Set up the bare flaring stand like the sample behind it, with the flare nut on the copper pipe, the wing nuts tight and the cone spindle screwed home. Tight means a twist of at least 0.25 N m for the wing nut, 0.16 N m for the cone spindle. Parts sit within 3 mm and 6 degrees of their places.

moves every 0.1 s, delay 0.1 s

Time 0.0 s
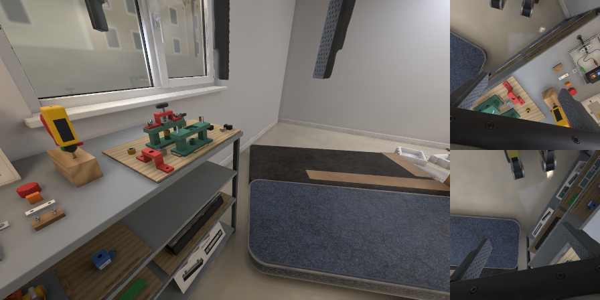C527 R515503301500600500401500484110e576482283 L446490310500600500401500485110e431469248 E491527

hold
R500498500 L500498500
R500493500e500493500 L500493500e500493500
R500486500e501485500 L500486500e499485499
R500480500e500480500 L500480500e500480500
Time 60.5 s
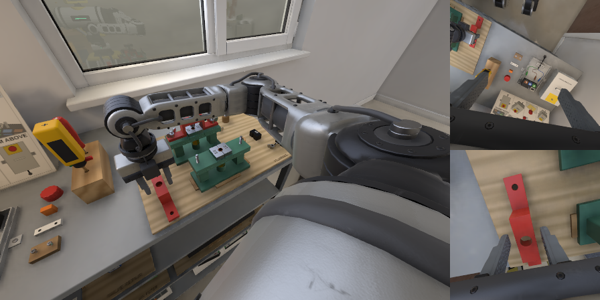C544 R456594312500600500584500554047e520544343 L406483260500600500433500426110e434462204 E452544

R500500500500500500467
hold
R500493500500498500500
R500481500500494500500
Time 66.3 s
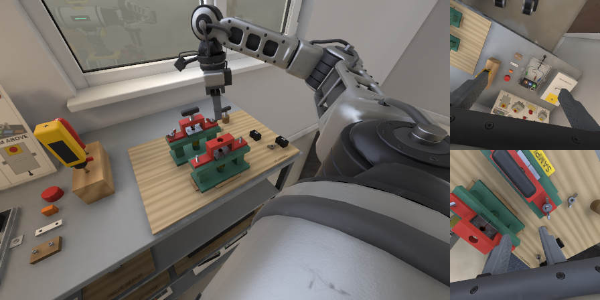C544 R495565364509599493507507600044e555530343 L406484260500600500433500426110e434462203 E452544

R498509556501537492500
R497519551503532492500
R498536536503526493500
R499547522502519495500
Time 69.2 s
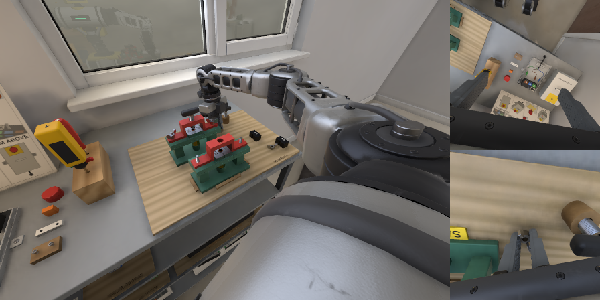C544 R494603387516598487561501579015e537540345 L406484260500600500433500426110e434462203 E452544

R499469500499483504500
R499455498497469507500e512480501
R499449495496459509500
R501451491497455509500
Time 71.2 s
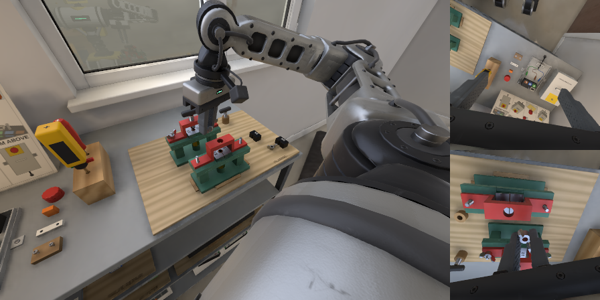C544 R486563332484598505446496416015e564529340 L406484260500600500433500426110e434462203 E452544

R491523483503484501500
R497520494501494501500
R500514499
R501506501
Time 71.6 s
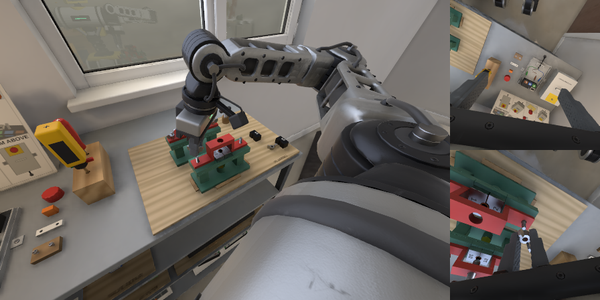C544 R482572323480598506472500404015e560530342 L406484260500600500433500426110e434462203 E452544

hold
hold
hold
R500501501
R499503501
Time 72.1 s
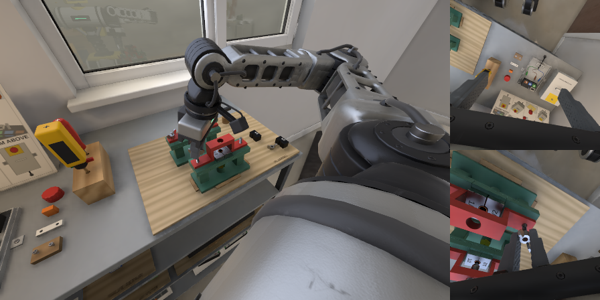C544 R482573323480598506472500404015e561531342 L406484260500600500433500426110e434462203 E452544

R499504500500500499500
R500505500
R501505500
R501505500
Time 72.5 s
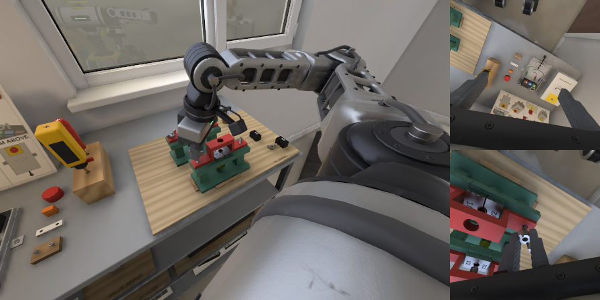C544 R482575323481598506472500404015e561531342 L406484260500600500433500426110e434462203 E452544

R500506500
R500506501
R500505501
R501505500
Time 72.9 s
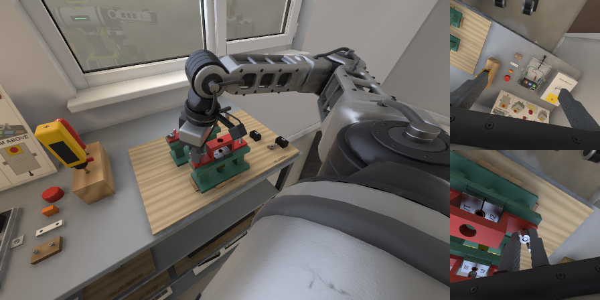C544 R482578323481598506472500404015e561532342 L406484260500600500433500426110e434462203 E452544

hold
R501502501500500500500
hold
hold
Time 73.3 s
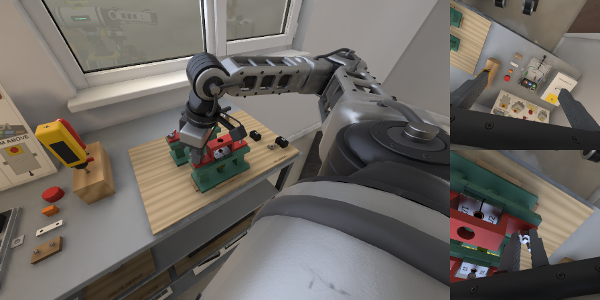C544 R482578323480598506472500404015e561532342 L406484260500600500433500426110e434462203 E452544

R500500500500500500500
hold
hold
hold
R500500500500500500515
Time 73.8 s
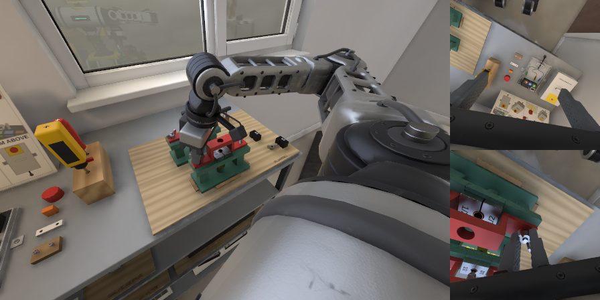C544 R482578323480598506472500404015e561532342 L406484260500600500433500426110e434462203 E452544

R500500500500500500510
hold
hold
R500497501
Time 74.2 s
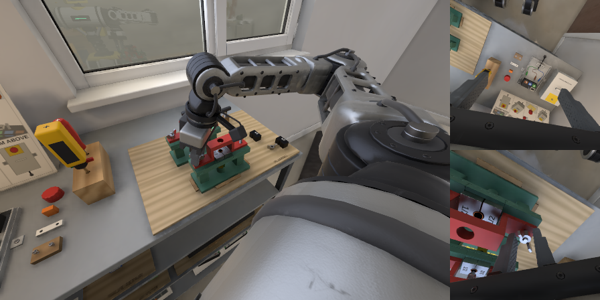C544 R482578323480598506472500404025e561532342 L406484260500600500433500426110e434462203 E452544

R500489501
R500485501498500495500
R500489501496500485500
R499494500495500481500
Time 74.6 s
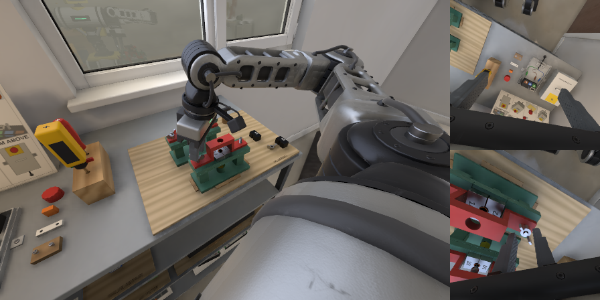C544 R482573323490599503472500404025e555531344 L406484260500600500433500426110e434462203 E452544

R499498500497500489500
R501500500499500497500
R501500500
hold
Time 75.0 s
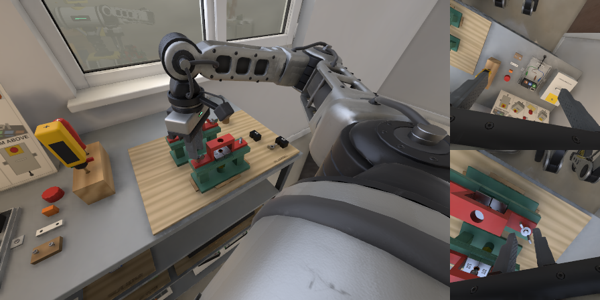C544 R482573323500600500472500404025e550530345 L406484260500600500433500426110e434462203 E452544

R499500500500500500495
R500500500
hold
hold
R500500500500497500500
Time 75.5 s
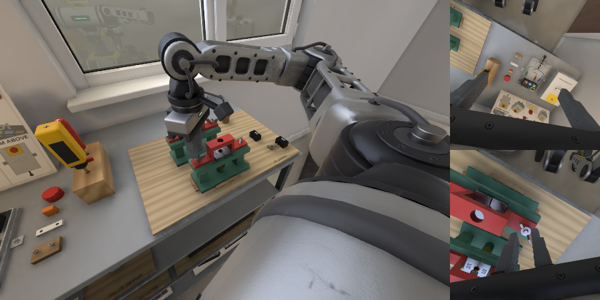C544 R482573323500600500472500404020e550530345 L406484260500600500433500426110e434462203 E452544

R500500498500490500500
R500500498500490500500
R500500499500500500500
R500503499500508500500
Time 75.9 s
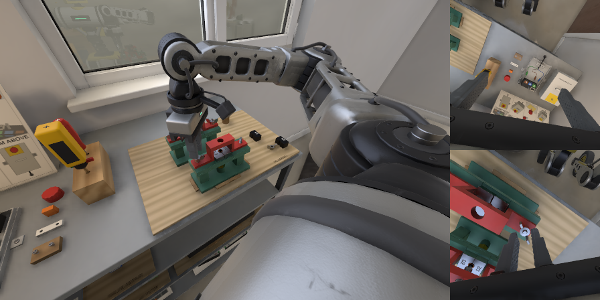C544 R482573323500600500481500402020e549530345 L406484260500600500433500426110e434462203 E452544

R500508499500507500500
R500510500500511500500
R500505500500530500500
R500501500500548500500e500497500
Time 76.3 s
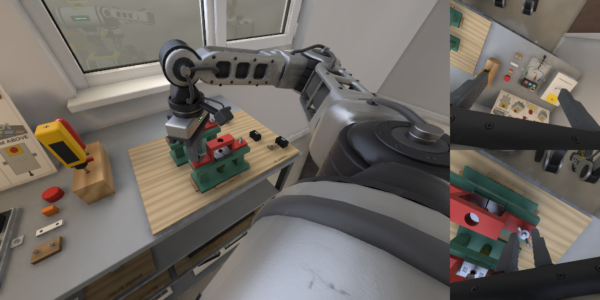C544 R482575323500600500469500405020e550532345 L406484260500600500433500426110e434462203 E452544

R500500500500554500500
R500500500500555500500
R500500499500555500500
R500500499500555500497
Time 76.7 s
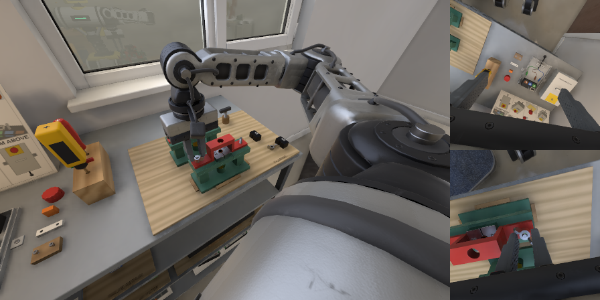C544 R482576323500600500407500464020e550531345 L406484260500600500433500426110e434462202 E452544

R500500499500555500509e500497500
R500499500500555500500
R500500500500555500500
R500500500500555500500
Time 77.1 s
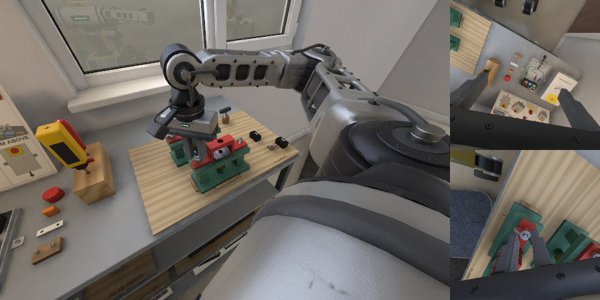C544 R482576323500600500407500536020e550531345 L406485260500600500433500426110e434462202 E452544

R500500500500555500500
R500500500500555500500e500496500 Le500501500
R500500500500556500500
R500500500500556500500
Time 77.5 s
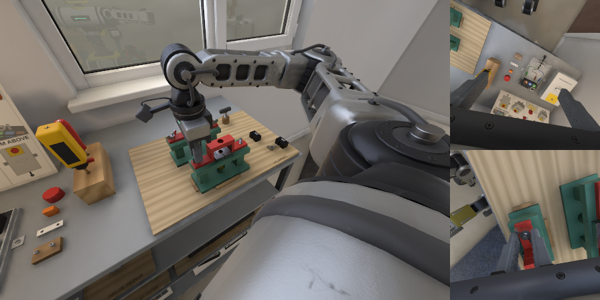C544 R482576323500600500474500597020e550530345 L406485260500600500433500426110e434462202 E452544

R500500500500555499500
R500500500501555499500
R500500500501555500500
R501500500500555500500e502497499
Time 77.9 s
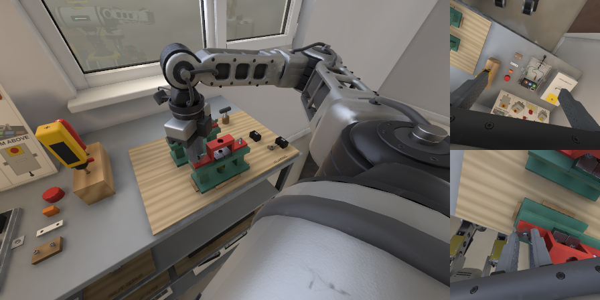C544 R482576323501600500546500589020e550530345 L406484260500600500433500426110e434462202 E452544

R501500499500555500500
R500500499500555500500
R500500499500555500500
R500500500500555500500e500497499
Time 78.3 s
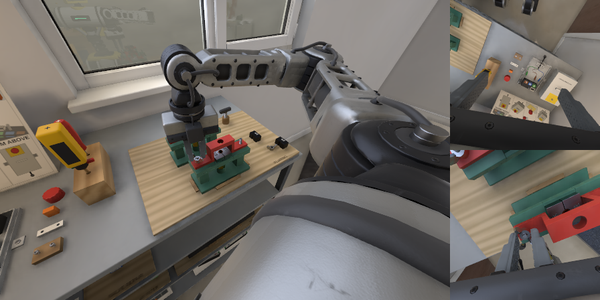C544 R482577323500600500597500525020e550530345 L406485260500600500433500426110e434462202 E452544

R500500500500555499500
R500498500500538500500
R500494500500493500500
R500492500500456500500
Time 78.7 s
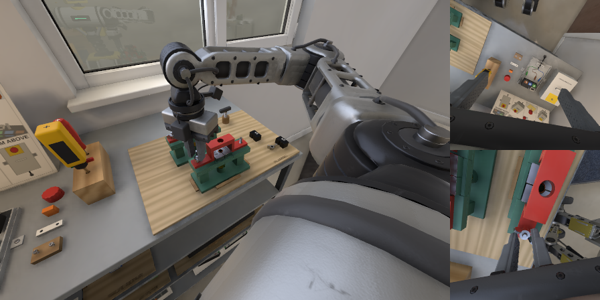C544 R482575323500600500590500456019e550529345 L406484260500600500433500426110e434462203 E452544

R500494500500443500500
R500497500500442500500e500498500
R500499500500442500500
R500500500500441500500
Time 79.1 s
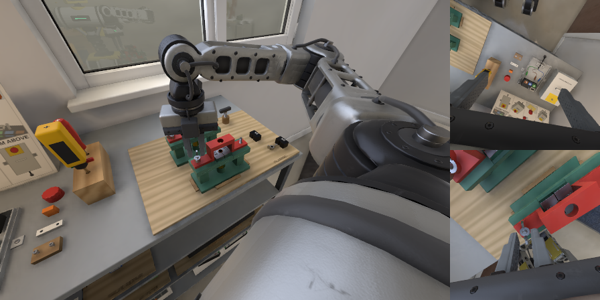C544 R482573323500600500593500538019e550529345 L406484260500600500433500426110e434462202 E452544

R500500500499441500500
R500500500499441500500
R500500500500442500500e500499500
R500500500500442500500
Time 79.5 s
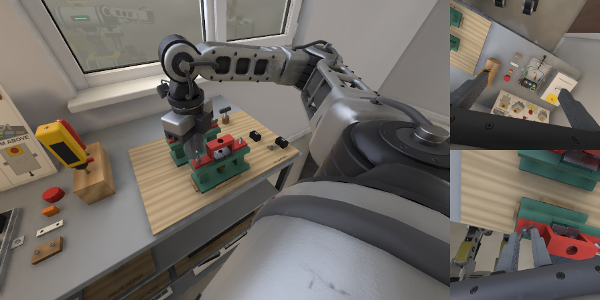C544 R482573323501600499538500592019e550530345 L406484260500600500433500426110e434462202 E452544

R500500500500441500500
R500500500500441500500
R500499500500442500500
R500500500499442500500
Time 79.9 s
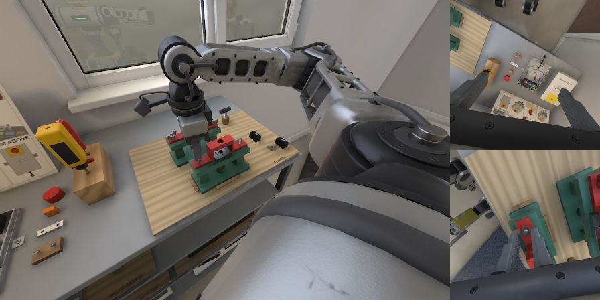C544 R482574323501600500443500582019e549531345 L406485260500600500433500426110e434462202 E452544

R500504500499442500500e501501500
R500506500500460500500
R500507500500505500500
R500506500500543500500
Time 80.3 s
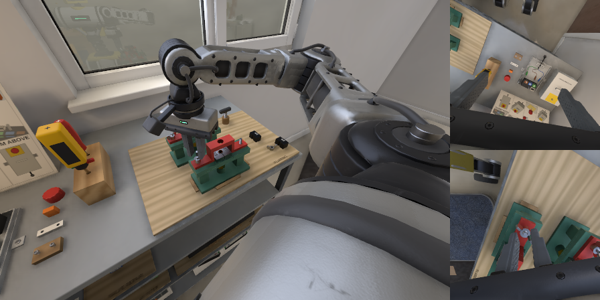C544 R482575323501600500405501531019e549532345 L406485260500600500433500426110e434462202 E452544

R500503500500557500500
R500501500500559500500e502497500 Le500501500
R500501500500559500500
R501501500501559500500
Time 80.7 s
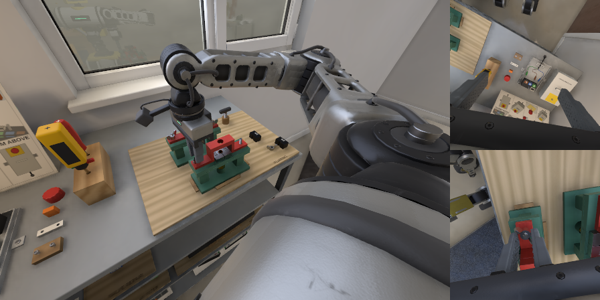C544 R482576323500600500460501592020e550531345 L406485260500600500433500426110e434462202 E452544

R501501500501559500500
R501500500500558500500
R500500499500558500500e500497500 Le500501500
R500500499500559500500
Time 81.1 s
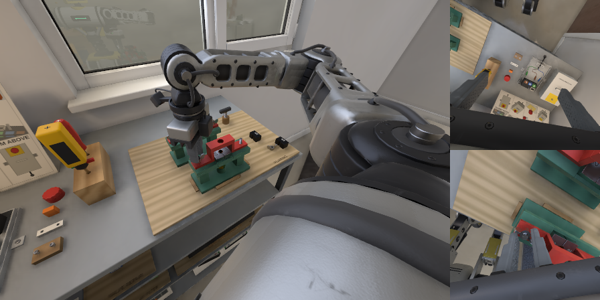C544 R482576323500600500547500588020e550531345 L406485260500600500433500426110e434462202 E452544

R500500499500559500500
R500500499500558500500
R500500499500558500500
R500500499500559500500e500496500 Le500501500
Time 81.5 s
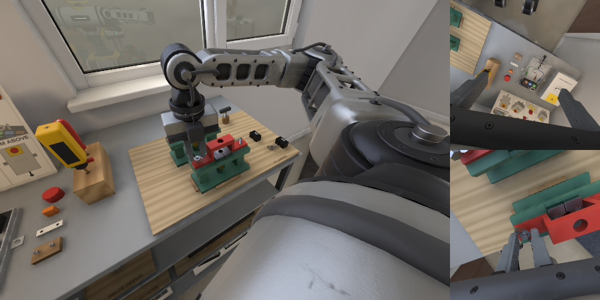C544 R482576323500600500595500530020e550530345 L406484260500600500433500426110e434462202 E452544

R500499499500559500500
R499499499500549500500
R499499500499526500500
R500500500499508500500
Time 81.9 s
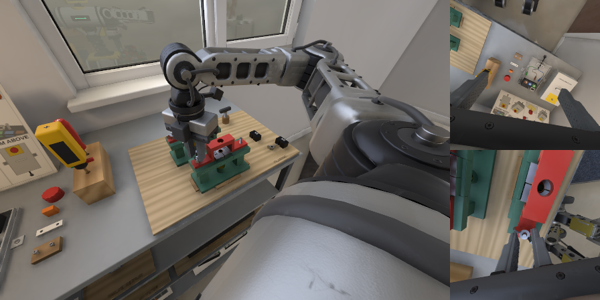C544 R482576323500600500586500449020e550529345 L406484260500600500433500426110e434462202 E452544

R500500500500501500500
hold
R500499500500490500500
R500495500500468500500
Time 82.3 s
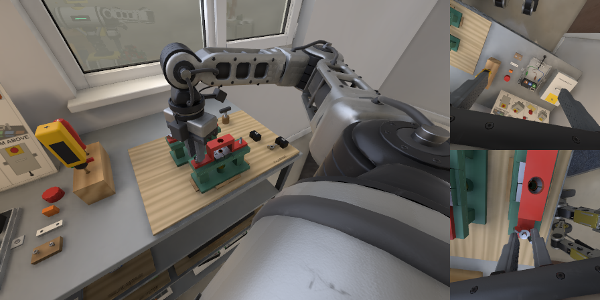C544 R482576323501600500583499445019e550529345 L406484260500600500433500426110e434462202 E452544

R500493500500449500500
R500494500500443500500
R500497500500442500500e500498500
R500499500500441500500
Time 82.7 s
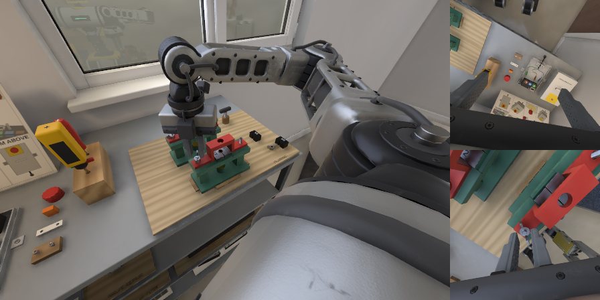C544 R482574323501600500599499516019e549529345 L406484260500600500433500426110e434462202 E452544

R500499500500441500500
R500500500499442500500
R500500501499442500500
R500500501500442500500e501499499
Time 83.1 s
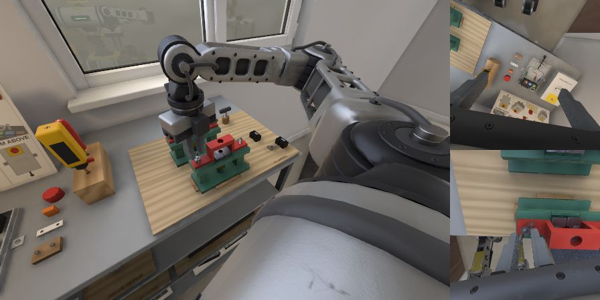C544 R482574323501600500549500587019e549530345 L406485260500600500433500426110e434462202 E452544

R500500500500441500500
R500499500500441500500
R500500500499442500500
R500500500499442501500
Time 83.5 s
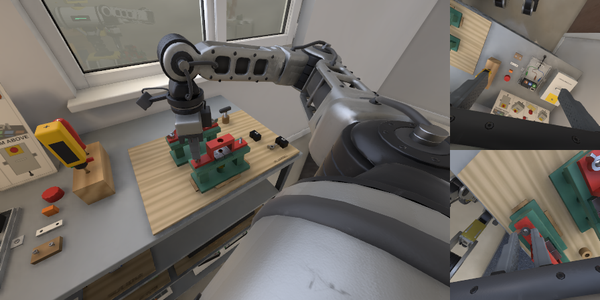C544 R482573323501600500473500596019e549530345 L406484260500600500433500426110e434462203 E452544

R500501500500441501500e501500500
R500503501500441500500
R500505501500460500500
R500507500500506500500
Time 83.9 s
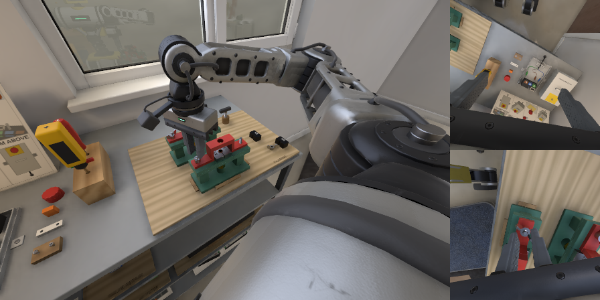C544 R482574323500600500408500539019e549531345 L406484260500600500433500426110e434462203 E452544

R500506500500544500500
R500504500500557500500
R500502500500559500500e500497500
R500501500500559500500
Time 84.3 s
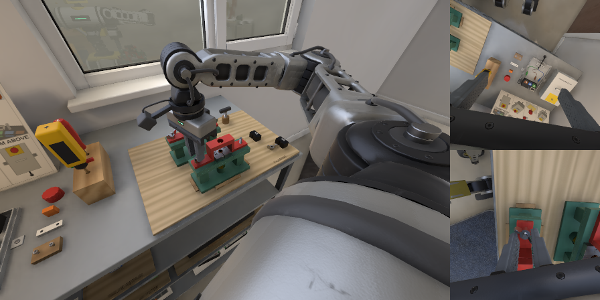C544 R482576323500600500432500574020e550532345 L406484260500600500433500426110e434462202 E452544

R500501500500558500500
R500500499500558500500
R500500500500559499500
R500500500500559499500e499497501
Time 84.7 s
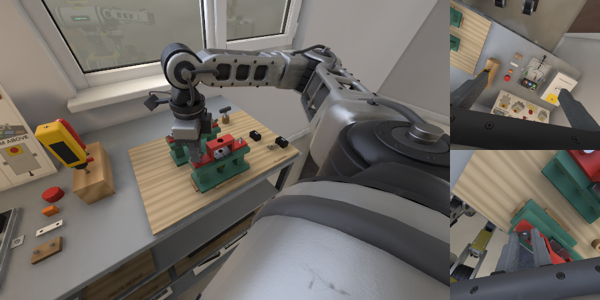C544 R482576323500600500526500597020e550532345 L406484260500600500433500426110e434462202 E452544

R500500500501559500500
R500500500501558500500
R500500499500558500500
R500500499500559500500
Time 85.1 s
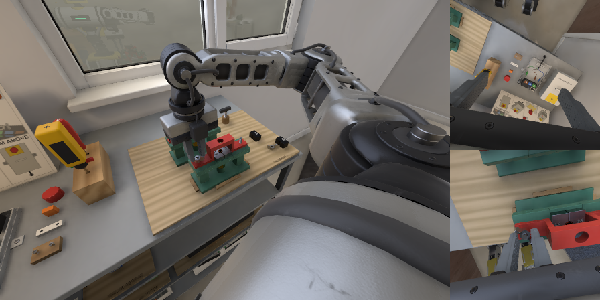C544 R482576323500600500591500540020e550531345 L406484260500600500433500426110e434462202 E452544

R500500499500559500500e500496500
R500500499500558500500
R500498500500540500500
R500495500500495499500
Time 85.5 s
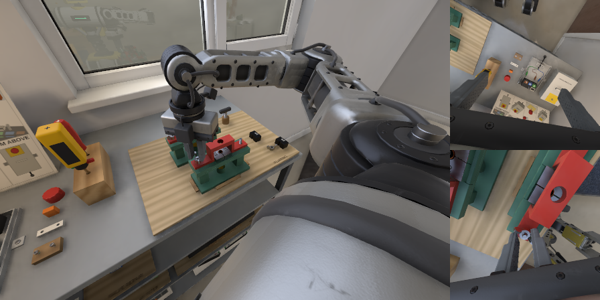C544 R482577323500600500590500457020e550531345 L406485260500600500433500426110e434462202 E452544

R500492500500457500500
R500494500500443500500
R501497500500441500500
R500498500499441500500e500498500 Le500501500
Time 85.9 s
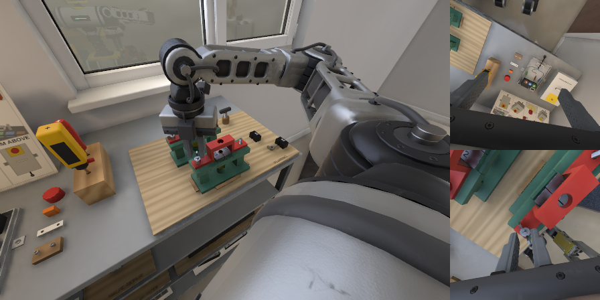C544 R482574323500600500599499517019e549531345 L406485260500600500433500426110e434462202 E452544

R500499500500442500500
R500500500500442500500
R500500500500441500500
R500500500500441500500
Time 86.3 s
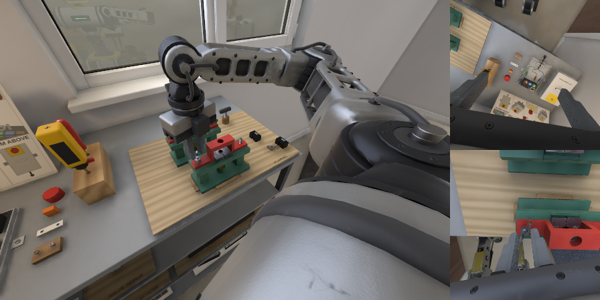C544 R482574323501600500558500581019e549531345 L406485260500600500433500426110e434462202 E452544

R500500500500442500500
R499500500499442500500e500499500 Le500501500
R500501500499441500500
R500500500500441500500
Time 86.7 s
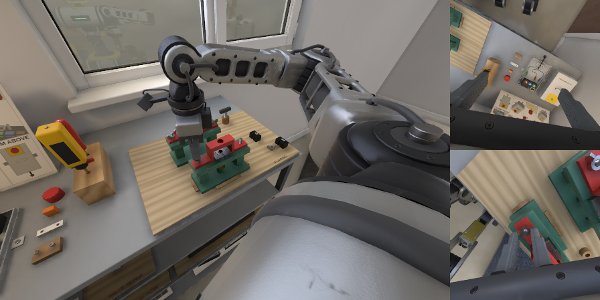C544 R482574323501600500473500596019e549531345 L406485260500600500433500426110e434462202 E452544

R500501500500442500500
R500503500499442500500
R501505500499460500500
R501507501500506500500
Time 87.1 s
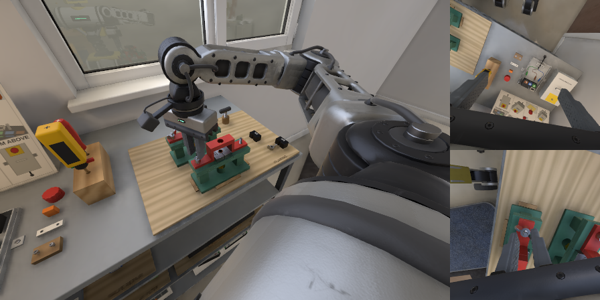C544 R482574323501600500408501539019e549532345 L406484260500600500433500426110e434462202 E452544

R500507500501543500500e502498500
R500504500501557500500
R501501500500559500500
R500501500500559500500
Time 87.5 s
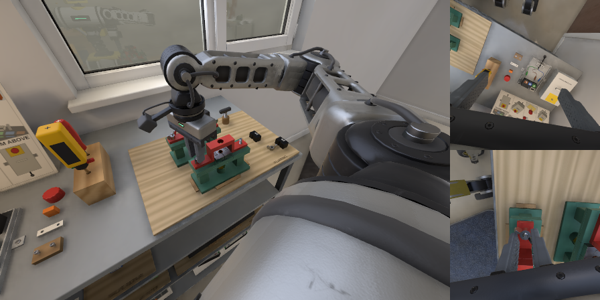C544 R482577323500600500432500574020e550533345 L406485260500600500433500426110e434462202 E452544

R500501500500559500500
R500500500500558500500
R501500500500558500500e501496500
R501500500500559500500
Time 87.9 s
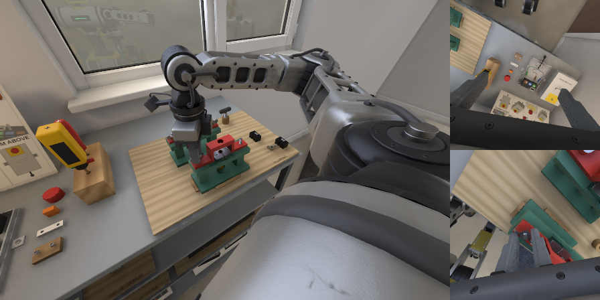C544 R482577323500600500526500597020e550532345 L406485260500600500433500426110e434462202 E452544

R501500500500559500500
R500500500500558499500
R500500500500558499500
R500500500501559500500e500497501
